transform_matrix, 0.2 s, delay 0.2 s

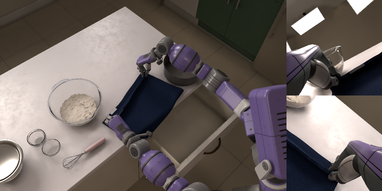R 549 -601 927, -4 15 -99, 96 -26 -8, 0, tips 15 40 125, 22 51 126, 4 50 125, -12 47 122. L 685 -309 942, 48 -55 -68, -54 42 -73, 0, tips 13 -39 124, 22 -50 126, 3 -52 127, -11 -44 120. Camera 510 310 2047, 3 -57 -82, -100 -5 0
right matrix: 0.269 0.962 -0.042 0.549 0.953 -0.260 0.154 -0.601 0.137 -0.082 -0.987 0.927; gripper: 0.000; thumb: 0.015 0.040 0.125; index: 0.022 0.051 0.126; middle: 0.004 0.050 0.125; ring: -0.012 0.047 0.122
left matrix: -0.691 -0.537 0.485 0.685 -0.717 0.425 -0.552 -0.309 0.090 -0.729 -0.678 0.942; gripper: 0.000; thumb: 0.013 -0.039 0.124; index: 0.022 -0.050 0.126; middle: 0.003 -0.052 0.127; ring: -0.011 -0.044 0.120

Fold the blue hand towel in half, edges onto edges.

right matrix: 0.269 0.962 -0.043 0.553 0.953 -0.260 0.153 -0.603 0.136 -0.082 -0.987 0.928; thumb: 0.016 0.044 0.121; index: 0.021 0.054 0.125; middle: 0.004 0.058 0.125; ring: -0.013 0.062 0.123
left matrix: -0.691 -0.536 0.485 0.685 -0.717 0.425 -0.552 -0.309 0.090 -0.729 -0.678 0.942; thumb: 0.018 -0.066 0.112; index: 0.019 -0.033 0.118; middle: 0.005 -0.040 0.121; ring: -0.011 -0.043 0.120
